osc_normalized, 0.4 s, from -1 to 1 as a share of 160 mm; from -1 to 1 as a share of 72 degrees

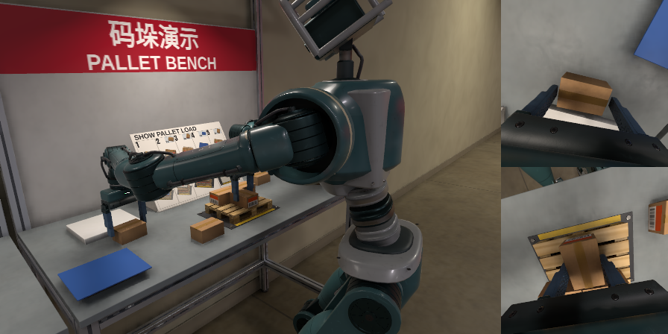R 382 -102 66, 1 0 -100, 27 96 0, 54. L 600 201 39, 0 0 -100, 15 99 0, 95. Base. Camera -172 790 444, 49 -83 -26, -87 -50 -4

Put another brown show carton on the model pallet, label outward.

[0.002, -0.004, -0.008, 0.000, 0.000, 0.000, 0.12, 0.000, 0.003, -0.050, 0.000, 0.000, 0.000, -0.64, 0.000, 0.000, 0.000]
